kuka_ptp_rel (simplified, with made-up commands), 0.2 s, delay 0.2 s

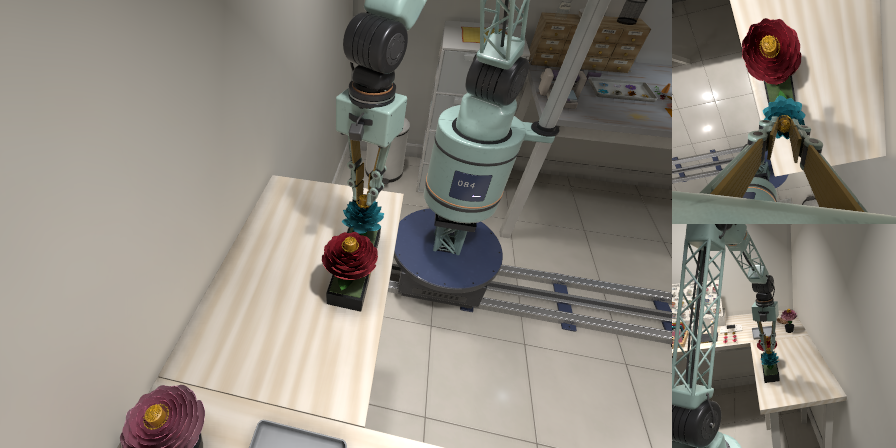R joints 29 22 117 -1 42 -9, 575 -307 198, 0 -1 -100, -33 -94 1, 24. Torso joints 22. Base. Camera 1278 -208 788, -69 -17 -70, -23 97 0

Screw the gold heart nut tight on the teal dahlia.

PTP_REL {A1 -0.02, A2 0.11, A3 -0.10, A4 -0.01, A5 0.04, A6 0.02}
GRIP(19.9)
